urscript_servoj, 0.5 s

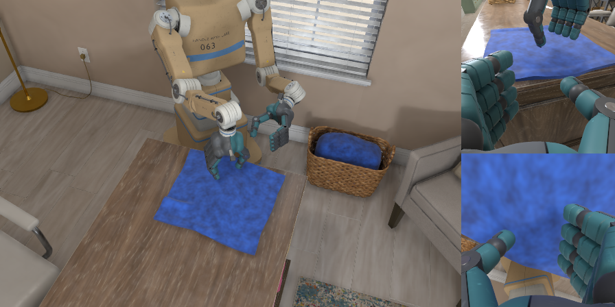R joints 71 19 49 18 -115 114, 714 -250 859, 0 -3 -100, -29 -96 3, 67, tips 0 -48 180, 43 45 183, 14 45 183, -14 45 183, -43 45 183. L joints 27 0 97 59 -65 40, 643 -39 856, 49 -84 -23, -87 -50 0, 67, tips 0 48 181, 43 -45 184, 14 -45 184, -14 -45 184, -43 -45 184. Torso joints 367. Camera 1728 -751 2145, -61 31 -73, 45 89 0
servoj([1.2437, 0.3351, 0.8636, 0.3124, -2.0064, 1.9951]) # right
rq_move(145) # right
set_thumb([0.000, -0.048, 0.180]) # right
set_index([0.043, 0.045, 0.183]) # right
set_middle([0.014, 0.045, 0.183]) # right
set_ring([-0.014, 0.045, 0.183]) # right
set_little([-0.043, 0.045, 0.183]) # right
servoj([0.4750, 0.0087, 1.6938, 1.0330, -1.1304, 0.7027]) # left
rq_move(146) # left
set_thumb([0.000, 0.048, 0.181]) # left
set_index([0.043, -0.045, 0.184]) # left
set_middle([0.014, -0.045, 0.184]) # left
set_ring([-0.014, -0.045, 0.184]) # left
set_little([-0.043, -0.045, 0.184]) # left
set_torso([0.367])

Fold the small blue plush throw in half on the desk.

servoj([1.2622, 0.2958, 0.8209, 0.3012, -1.9972, 2.5142]) # right
rq_move(144) # right
set_thumb([0.000, -0.049, 0.181]) # right
set_index([0.043, 0.045, 0.184]) # right
set_middle([0.014, 0.045, 0.184]) # right
set_ring([-0.014, 0.045, 0.184]) # right
set_little([-0.043, 0.045, 0.184]) # right
servoj([0.4662, 0.0110, 1.6867, 1.0585, -1.1136, 0.6774]) # left
rq_move(145) # left
